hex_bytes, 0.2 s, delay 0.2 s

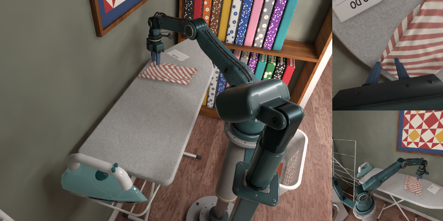R -56 692 1186, 0 100 0, 54 0 -84, 38. Camera 1599, 0 67 74, 100 0 0

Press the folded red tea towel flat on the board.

804801817800800800A6C
